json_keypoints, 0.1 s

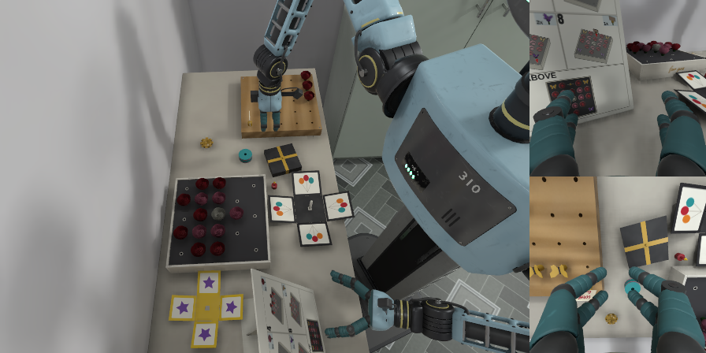R 217 -470 884, 1 0 -100, 34 94 1, 28, tips 19 -22 131, 19 22 131, -19 22 131, -19 -22 131. L 275 63 816, 80 -54 -26, -56 -83 0, 112, tips 19 66 131, 19 -66 131, -19 -66 131, -19 66 131. Base. Camera 483 142 1642, -20 -49 -85, -92 39 -1
{"right": {"points": [216.1, -470.4, 1004.3, 209.4, -492.4, 884.2, 225.5, -447.4, 884.5], "thumb": [18.5, -21.9, 131.3], "index": [18.6, 22.2, 131.3], "middle": [-18.6, 22.0, 131.1], "ring": [-18.6, -21.8, 130.7]}, "left": {"points": [178.9, 128.4, 846.9, 237.7, 8.8, 815.6, 311.7, 117.7, 815.6], "thumb": [18.6, 66.1, 131.1], "index": [18.6, -66.1, 131.0], "middle": [-18.6, -66.1, 131.1], "ring": [-18.6, 66.1, 131.0]}, "base": [0.0, 0.0, 0.000]}

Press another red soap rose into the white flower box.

{"right": {"points": [162.3, -500.8, 1003.9, 154.6, -523.3, 883.9, 170.7, -478.5, 883.9], "index": [18.6, 22.2, 131.4], "middle": [-18.6, 21.7, 130.8], "ring": [-18.6, -21.4, 130.8]}, "left": {"points": [179.1, 128.4, 846.8, 237.9, 8.8, 815.6, 311.9, 117.8, 815.4], "thumb": [18.6, 66.1, 131.0], "index": [18.6, -66.2, 131.0], "middle": [-18.6, -66.2, 131.0]}, "base": [0.1, 0.0, 0.000]}
